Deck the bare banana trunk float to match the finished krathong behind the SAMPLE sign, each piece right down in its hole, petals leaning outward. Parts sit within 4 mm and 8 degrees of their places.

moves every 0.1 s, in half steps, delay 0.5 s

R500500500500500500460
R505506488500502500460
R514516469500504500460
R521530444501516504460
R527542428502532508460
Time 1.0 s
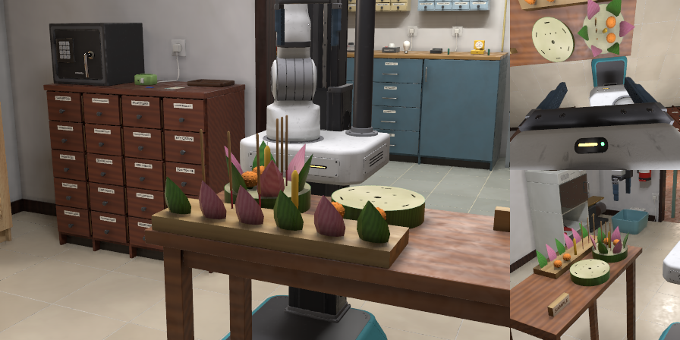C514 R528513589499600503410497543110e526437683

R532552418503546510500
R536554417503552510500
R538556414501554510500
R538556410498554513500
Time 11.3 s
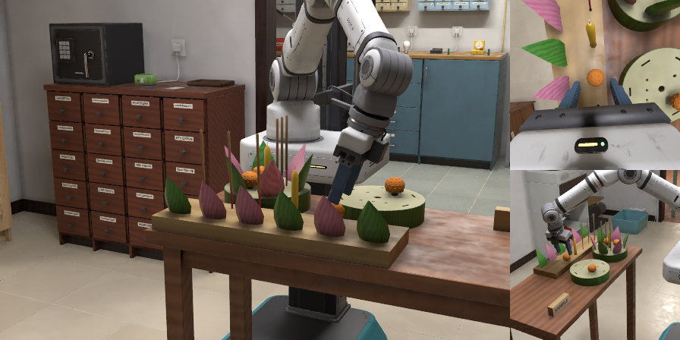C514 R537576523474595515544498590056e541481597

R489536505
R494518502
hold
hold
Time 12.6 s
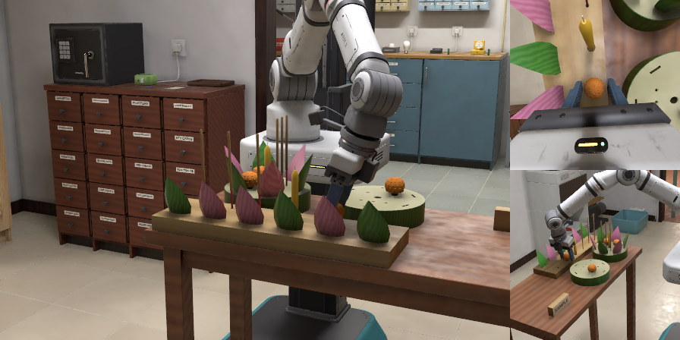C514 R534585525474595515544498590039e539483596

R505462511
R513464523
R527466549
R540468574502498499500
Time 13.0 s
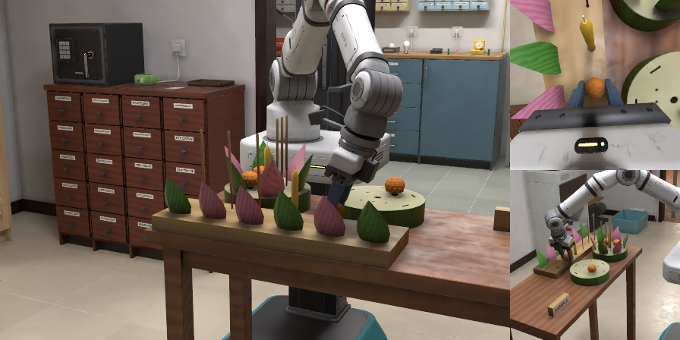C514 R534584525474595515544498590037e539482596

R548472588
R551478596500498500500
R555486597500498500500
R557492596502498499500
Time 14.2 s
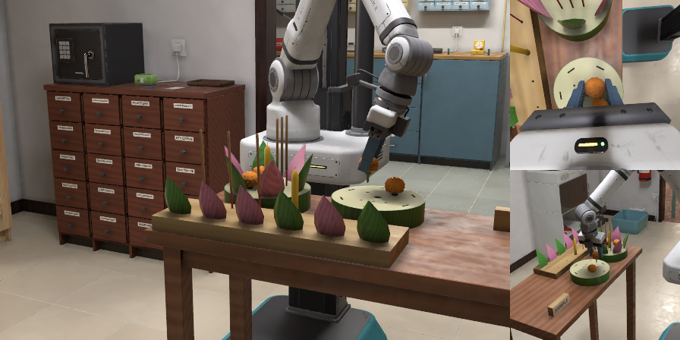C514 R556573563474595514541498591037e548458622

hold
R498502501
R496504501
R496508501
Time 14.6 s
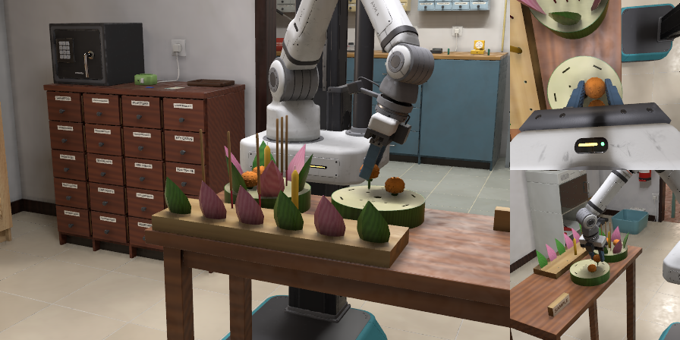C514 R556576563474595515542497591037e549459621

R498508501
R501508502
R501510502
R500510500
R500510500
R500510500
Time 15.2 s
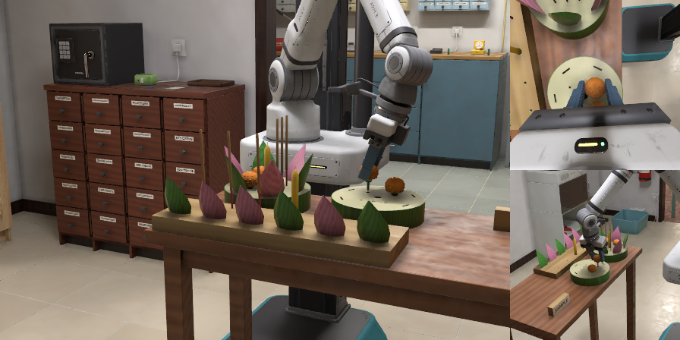C514 R555577563474595515542497591037e549460620

R500512500
R500512500
R500510500
hold
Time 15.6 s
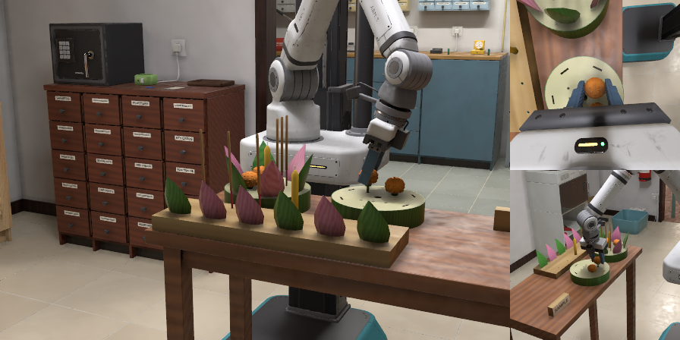C514 R555579563474595515542497591037e549460619

hold
R500502500500500500514
hold
hold
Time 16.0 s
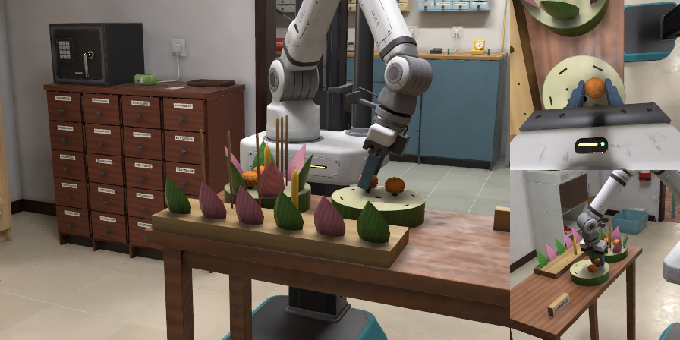C514 R555582563474595515542497591037e550462618

hold
hold
hold
R502496499
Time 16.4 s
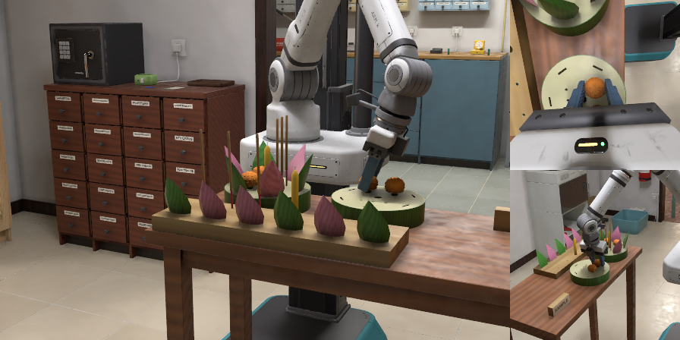C514 R555582563474595515542497591041e550462618

R506478498
R512460497
R510448491
R501444483499500498479
R477448469496502493500
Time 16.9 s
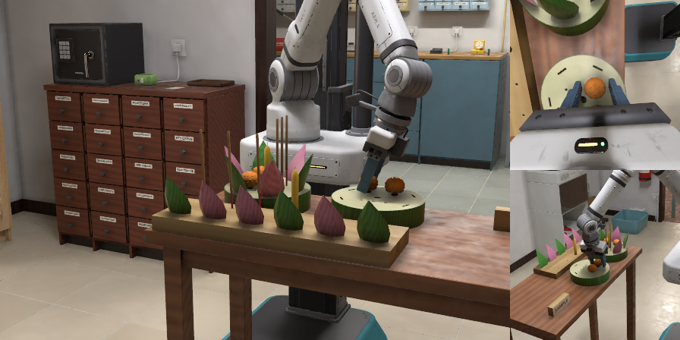C514 R555582563474595515542497591051e550462618

R452452456494502485500
R435460448493502483500
R427468442491502484500
R423476441491500484500
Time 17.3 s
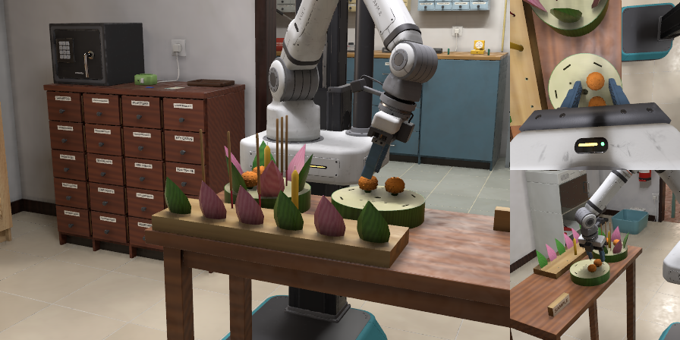C514 R557572561474596514541497591051e548458622

R419482444491500482500
R417488445491502482500
R418490447491502484500
R426494455494502487500
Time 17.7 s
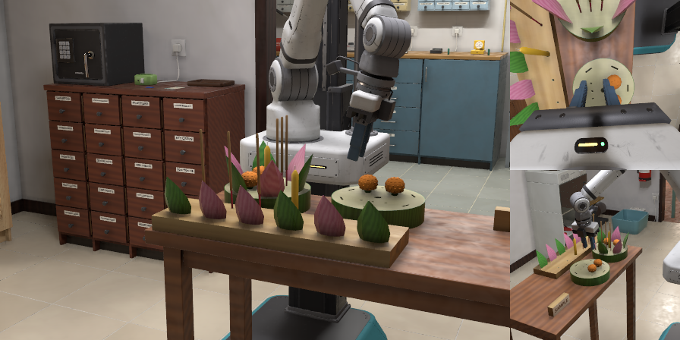C514 R544564550486599509543497590030e539456622

R439502463495502491500
R464512477
R485518492
R498514499
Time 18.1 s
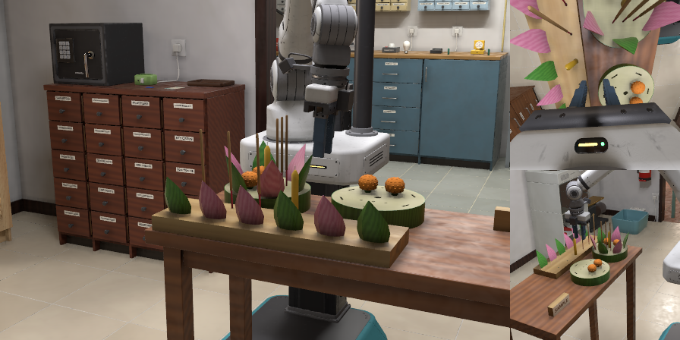C514 R527561538499600503543498590030e528457619

hold
hold
hold
hold
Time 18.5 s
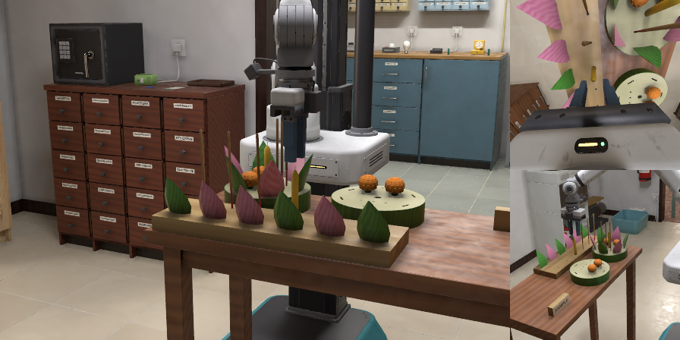C514 R518563533503600501544497590030e523460615

hold
R501516496500498500500
R502534493
R503546495
R502544499
R501534502499500498500
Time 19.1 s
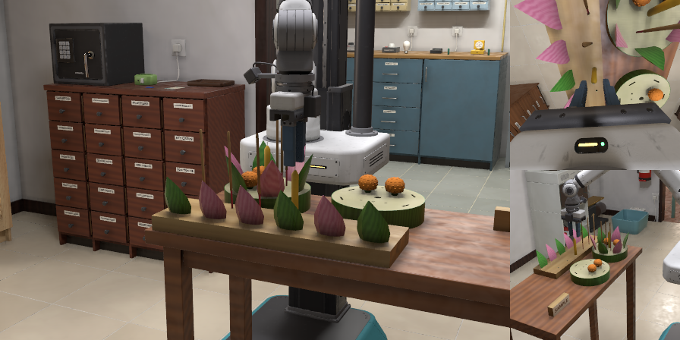C514 R518564533503600501544498590030e523460615

R501526502
R501514502
hold
hold
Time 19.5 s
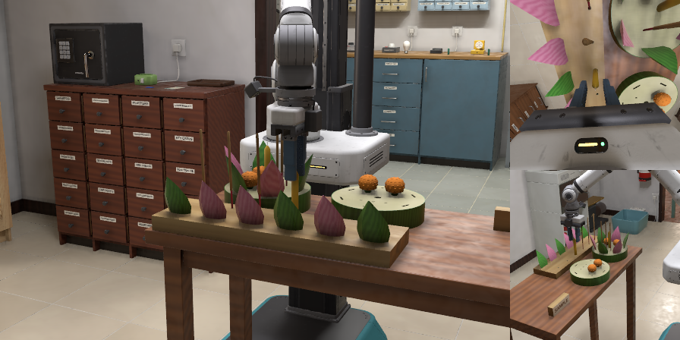C514 R518572532503600501543498590030e523464611

R500498500500500500479
hold
hold
hold
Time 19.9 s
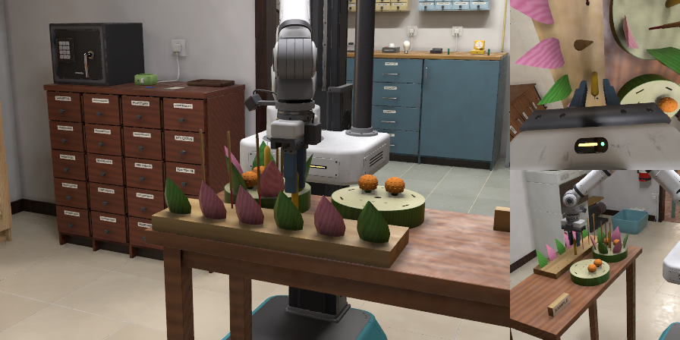C514 R518576532504600501543497590030e523465610

hold
R500500500
R500498500
R500486500
R500472500
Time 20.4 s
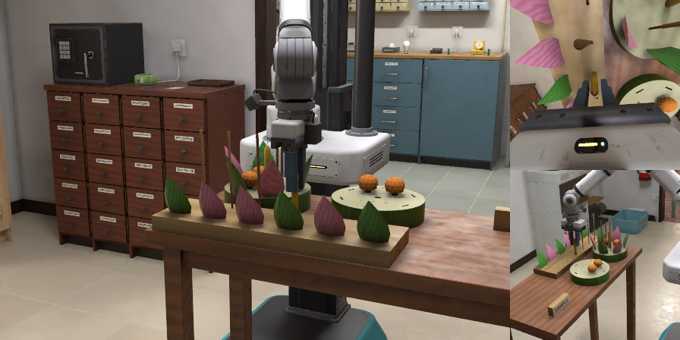C514 R518575532504600501543497590013e523465610

R502466501
R510466505
R532470518
R555472532500498500500
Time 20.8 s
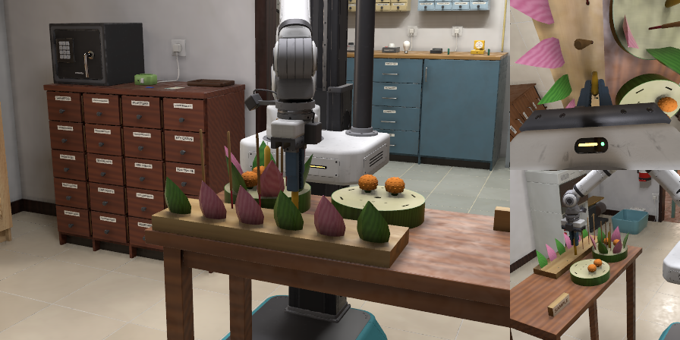C514 R518574532504600501543497590012e523464610

R574476539
R586478544
R592482546502498499500
R593486548
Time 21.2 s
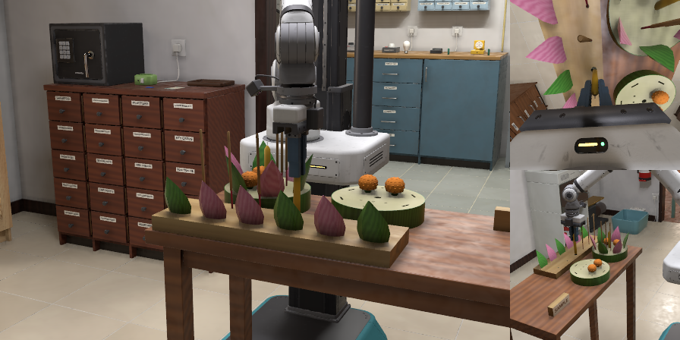C514 R521567533504600501543497590012e524461614

R591490547
R584492545500498500500
R565502537
R545512527
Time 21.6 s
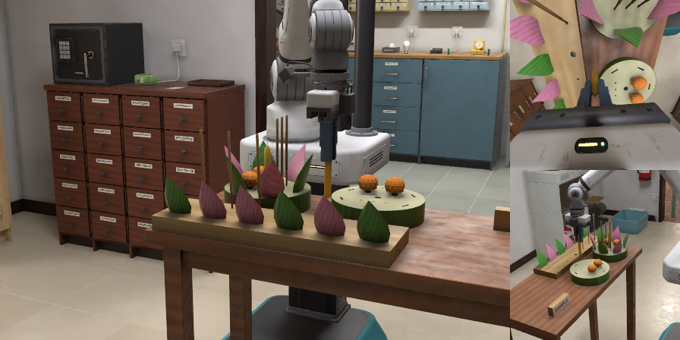C514 R539563543503600501542498591012e532455622

R524520512
R509524504
R502516499
hold
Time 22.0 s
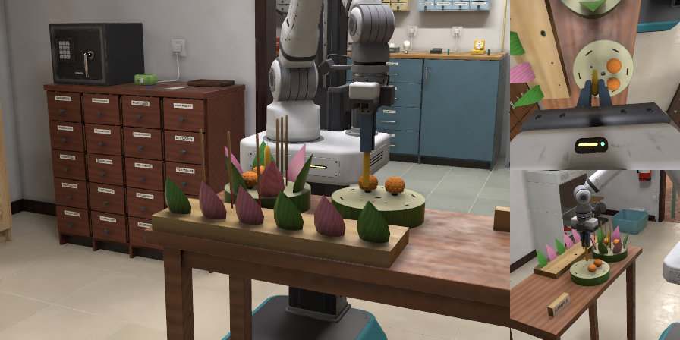C514 R557561552503600501540498591012e539452628

hold
hold
R500500500
R500504500
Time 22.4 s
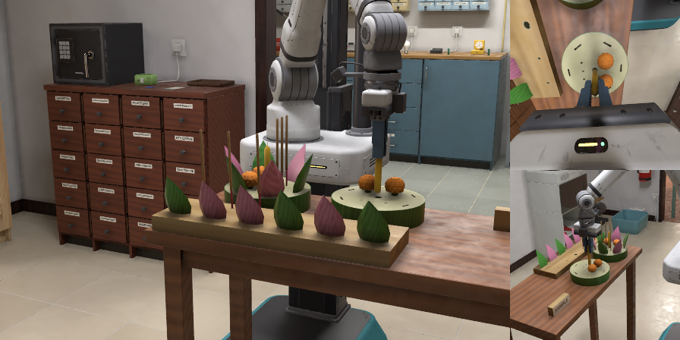C514 R560566554503600502541497591012e540453627

R500508500
R500510500
R500510500
R500510500
R500510500
R500510500
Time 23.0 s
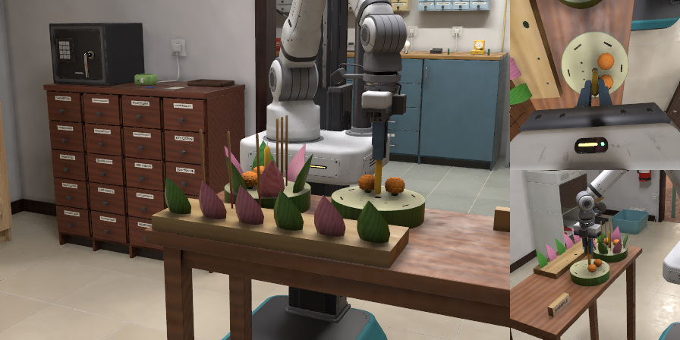C514 R560566553503600501540497591012e541453627

R500512500
R500512500
R500510500
R501510502
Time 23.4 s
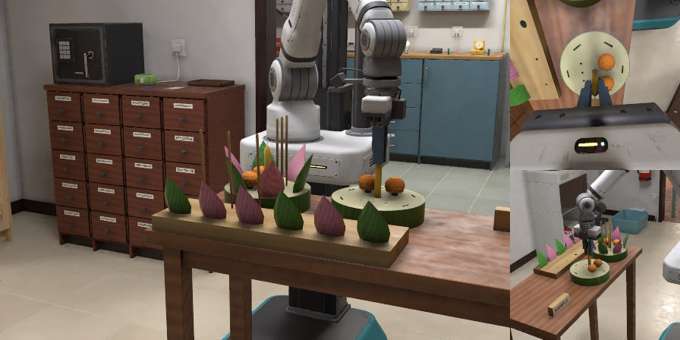C514 R560569553503600501540497591012e541454626

R501510502
hold
hold
R498502501500500500515
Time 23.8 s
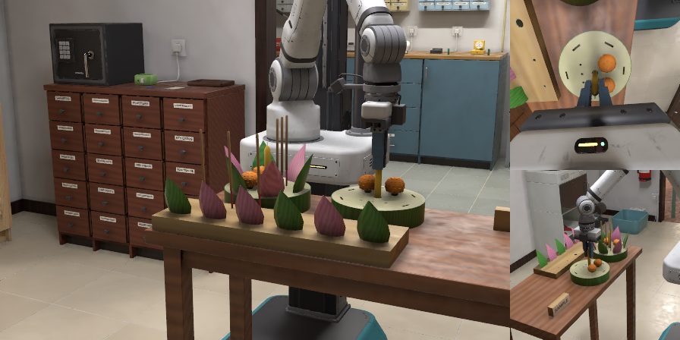C514 R560571553503600501540497591012e541455624

R498502501500500500513
hold
R500502500
hold
hold
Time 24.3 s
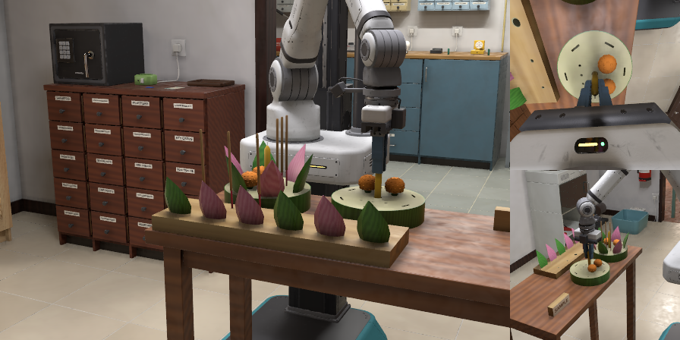C514 R560572553503600501540497591012e541455624

R500496500
R500480500
R499460502
R498444501
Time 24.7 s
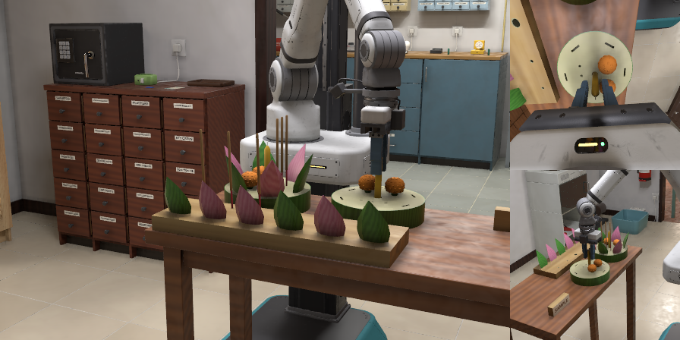C514 R560573554503600501540497591025e541455624

R493438496500500500497
R470440490
R444446487
R421454479500502500500
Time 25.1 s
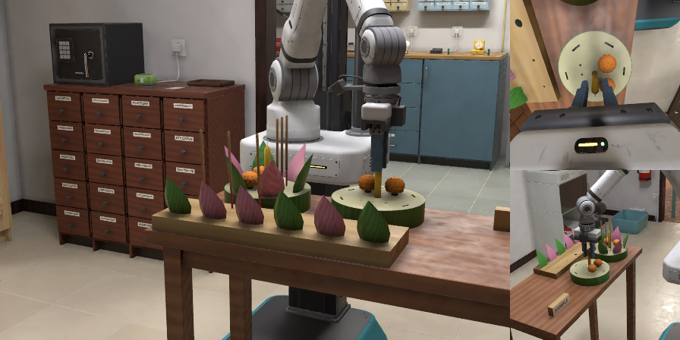C514 R560569554503600501540497591025e541454626

R410462476
R403470474
R401474475
R401480475501502502500
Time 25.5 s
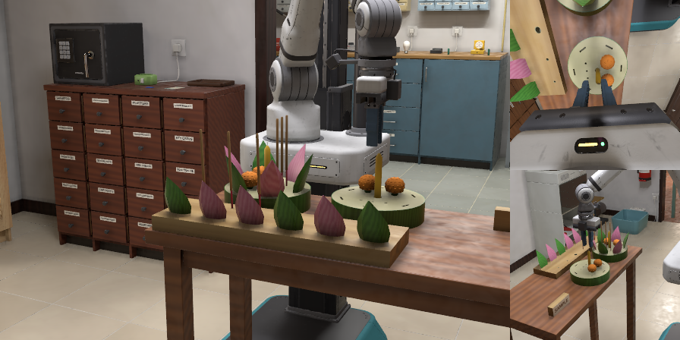C514 R553556552504600501540497591022e537450631

R400482473
R400486473500502500500
R404492478
R415498481
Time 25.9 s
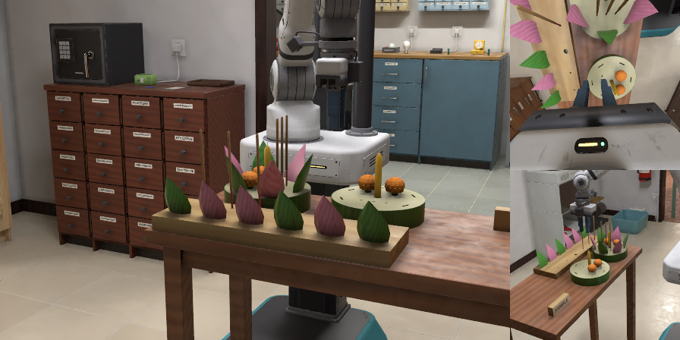C514 R533549546504600501541497591022e529450631

R433502484
R460512491
R484518496
R496514501
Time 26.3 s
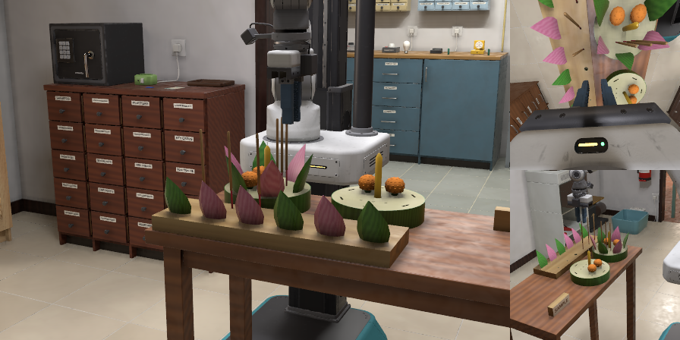C514 R512546541504600502542497590022e521452627

hold
hold
hold
R501522504499502498500
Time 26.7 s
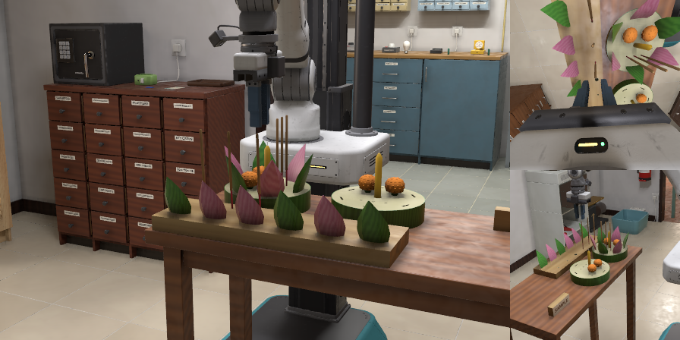C514 R502548539504600502542497591022e517454624

R500546506499502496500
R499560504
R501562502
R502554501
R504540501
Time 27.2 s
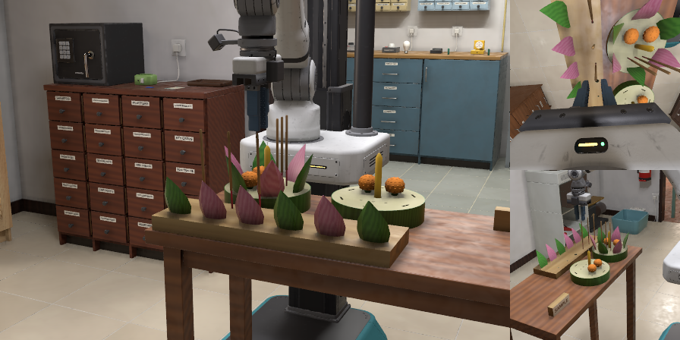C514 R502549539504600501543497590022e517454624

R502520501
hold
hold
R500500500498500501478
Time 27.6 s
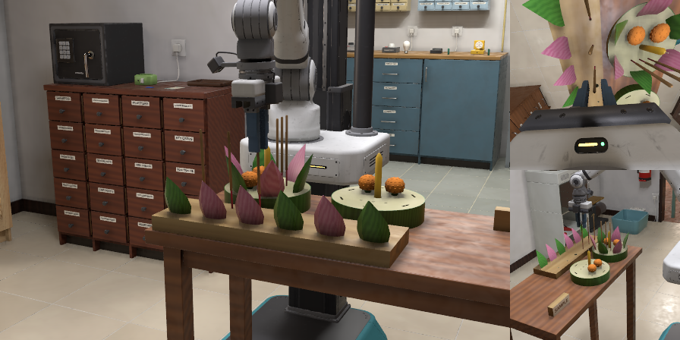C514 R502562540505600501543497590022e516457620

R500500500
R500498500500500500500
hold
hold
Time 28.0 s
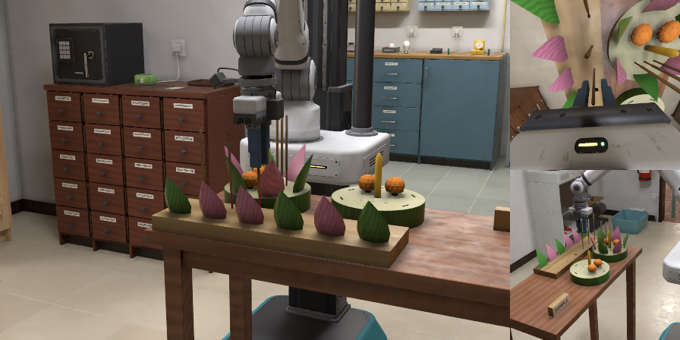C514 R502566540505600501543497590022e516458619

R501500502
R501492502
R501478502
R502468501
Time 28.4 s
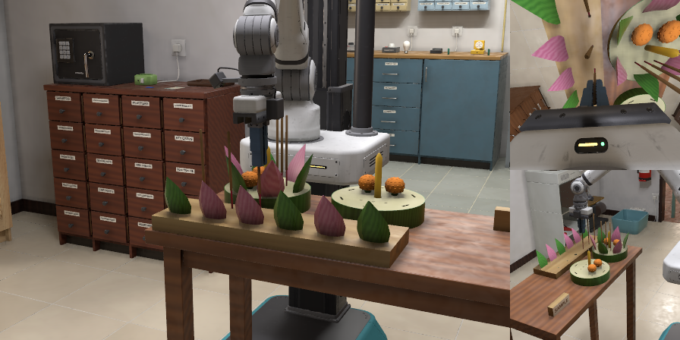C514 R502566540505600501543497590004e516458619

R506464500
R526466503
R555468509
R579474515
R596476516501498502500
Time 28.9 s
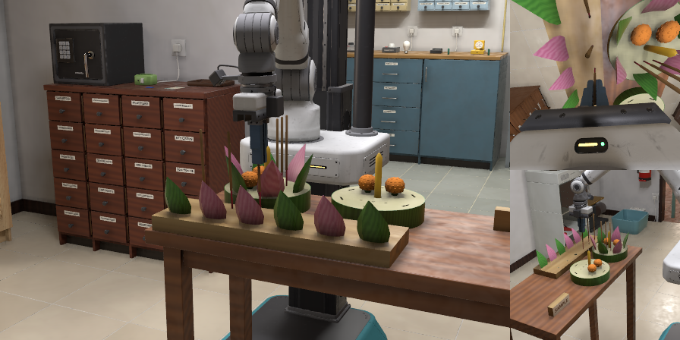C514 R502563540505600501543497590004e516457620

R604480514
R606486515
R604492516502498499500
R603494516
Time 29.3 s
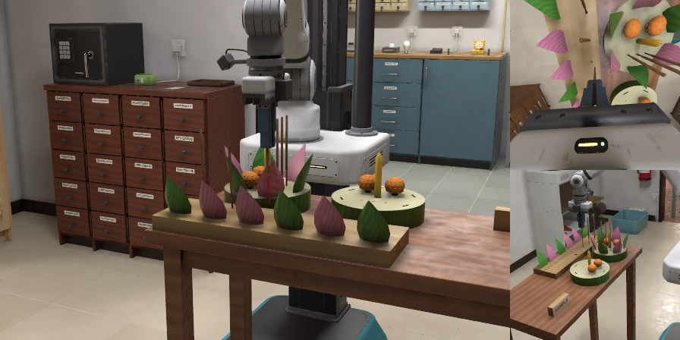C514 R510556541505600501543497590004e521453625

R590500516500498500500
R568508514
R542516509
R518522505
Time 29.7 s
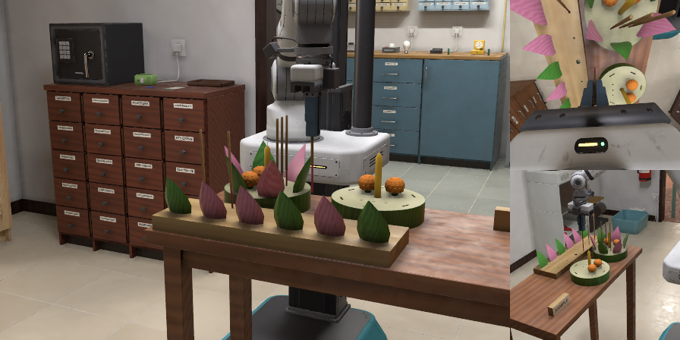C514 R533552544504600501542498591004e530451628

R504520501
R500510500500500500500
hold
hold
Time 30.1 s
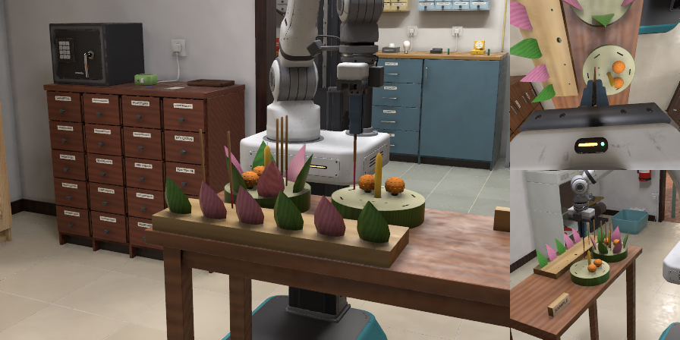C514 R550553547503600501541498591004e536451629

hold
hold
R499502502
R499506504
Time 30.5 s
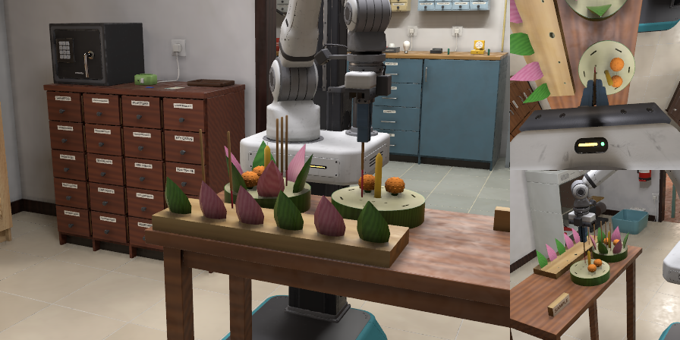C514 R551556548503600501541497591004e536452628

R499508502
R500510500
R500512500
R500512500
R500510500
R498510501
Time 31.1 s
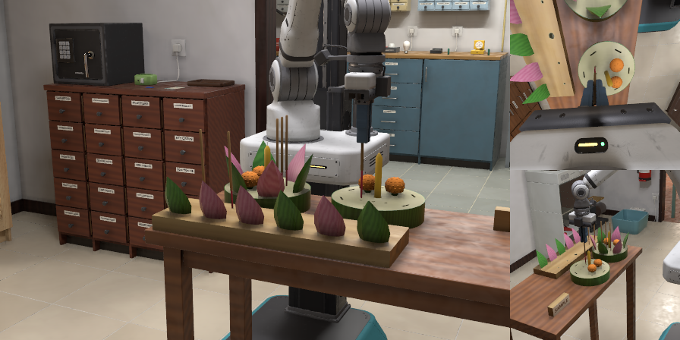C514 R551557548503600501541497591004e536452628

R498510499502500499500
R498510499
R498512499
R498512501
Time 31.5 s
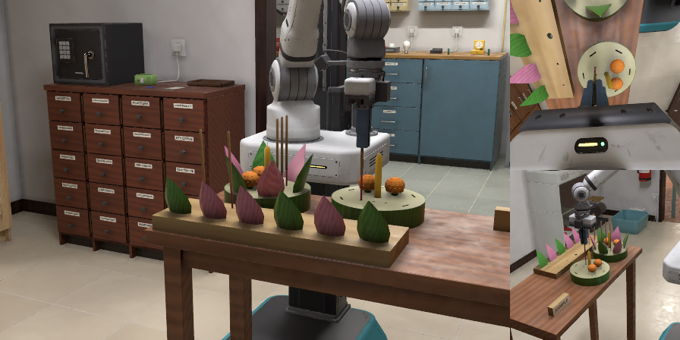C514 R551560548503600502541497591004e537453626

hold
hold
R500500500500500500500
hold
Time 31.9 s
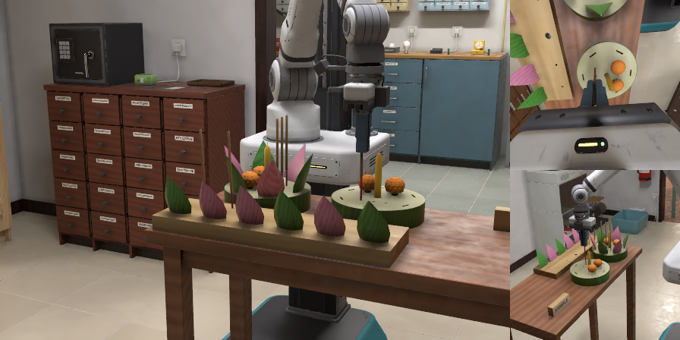C514 R551562548504600503541496591004e536454625

hold
hold
hold
R500500500500500500514
R500500500500500500513
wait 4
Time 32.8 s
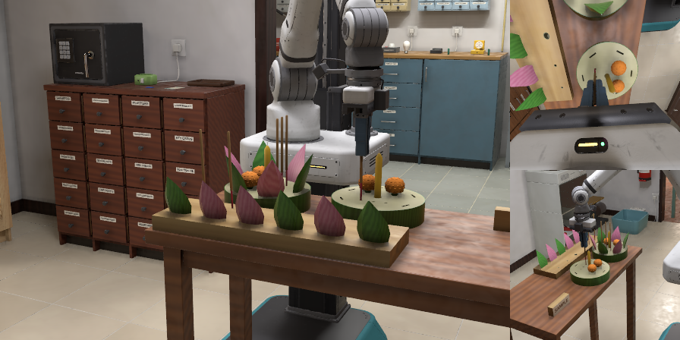C514 R551563548504600502541496591004e536454625

R500486500
R500464500
R500446500
R499434498
R493432498
